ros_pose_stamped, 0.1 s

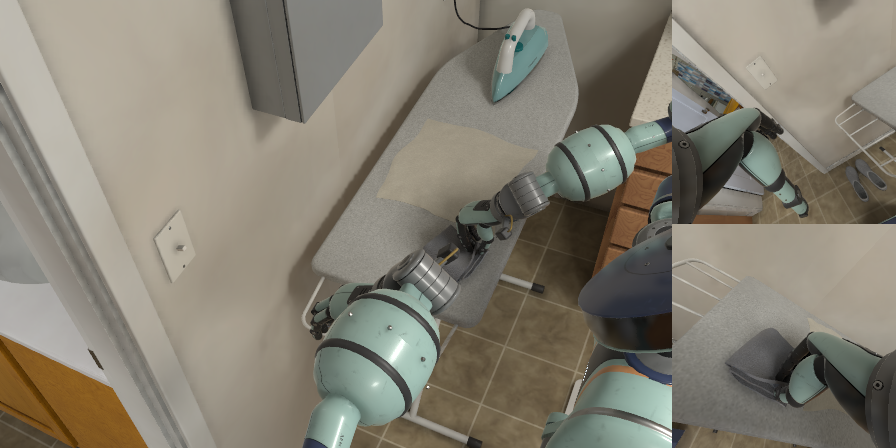R 404 -397 911, -6 0 -100, 97 -22 -6, 7, tips 15 34 124, 21 55 126, 4 57 125, -13 57 122. L 427 53 1191, 0 0 -100, -100 0 0, 96, tips 15 12 123, 21 -106 124, 4 -106 125, -13 -107 122. Camera 117 577 2097, 36 -57 -74, -89 -45 -8
right_pose: {position: {x: 0.4038, y: -0.3970, z: 0.9108}, orientation: {x: -0.779, y: -0.626, z: 0.021, w: 0.020}}
right_gripper: {position: 0.0075}
right_thumb: {thumb_x: 0.0149, thumb_y: 0.0336, thumb_z: 0.1242}
right_index: {index_x: 0.0211, index_y: 0.0553, index_z: 0.1255}
right_middle: {middle_x: 0.0040, middle_y: 0.0567, middle_z: 0.1254}
right_ring: {ring_x: -0.0126, ring_y: 0.0569, ring_z: 0.1218}
left_pose: {position: {x: 0.4269, y: 0.0526, z: 1.1910}, orientation: {x: -0.707, y: 0.707, z: 0.001, w: 0.001}}
left_gripper: {position: 0.0960}
left_thumb: {thumb_x: 0.0150, thumb_y: 0.0120, thumb_z: 0.1231}
left_index: {index_x: 0.0211, index_y: -0.1056, index_z: 0.1242}
left_middle: {middle_x: 0.0040, middle_y: -0.1062, middle_z: 0.1253}
left_ring: {ring_x: -0.0126, ring_y: -0.1069, ring_z: 0.1215}

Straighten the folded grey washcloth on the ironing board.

right_pose: {position: {x: 0.4054, y: -0.3969, z: 0.9112}, orientation: {x: -0.779, y: -0.626, z: 0.027, w: 0.027}}
right_gripper: {position: 0.0000}
right_thumb: {thumb_x: 0.0149, thumb_y: 0.0375, thumb_z: 0.1242}
right_index: {index_x: 0.0211, index_y: 0.0498, index_z: 0.1256}
right_middle: {middle_x: 0.0040, middle_y: 0.0518, middle_z: 0.1254}
right_ring: {ring_x: -0.0126, ring_y: 0.0509, ring_z: 0.1218}
left_pose: {position: {x: 0.4267, y: 0.0526, z: 1.1911}, orientation: {x: -0.707, y: 0.707, z: 0.000, w: 0.000}}
